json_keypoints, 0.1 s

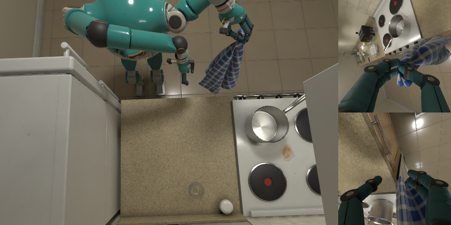R 308 285 132, 23 23 -95, -95 28 -16, 54, tips 0 -36 145, 12 36 146, -12 35 147. L 280 468 432, 36 59 -72, -31 -65 -69, 0, tips 0 16 142, 12 3 144, -12 3 144. Camera 684 184 1152, -19 0 -98, 4 100 -1
{"right": {"points": [280.2, 258.0, 245.3, 343.0, 274.5, 137.7, 272.6, 295.7, 125.7], "thumb": [0.0, -36.2, 145.3], "index": [11.5, 35.5, 146.5], "middle": [-11.5, 35.2, 146.6]}, "left": {"points": [236.8, 396.9, 518.1, 276.9, 461.8, 425.0, 283.2, 474.8, 438.9], "thumb": [0.0, 15.7, 142.4], "index": [11.5, 3.3, 143.9], "middle": [-11.5, 3.4, 143.8]}}

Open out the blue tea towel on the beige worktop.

{"right": {"points": [280.2, 257.9, 245.3, 343.0, 274.5, 137.7, 272.5, 295.7, 125.7], "thumb": [0.0, -36.7, 145.3], "index": [11.5, 35.9, 146.5], "middle": [-11.5, 35.7, 147.1]}, "left": {"points": [236.7, 396.8, 518.3, 276.9, 461.7, 425.2, 283.1, 474.7, 439.1], "thumb": [0.0, -4.9, 131.9], "index": [11.5, 18.8, 133.9], "middle": [-11.5, 19.9, 134.2]}}
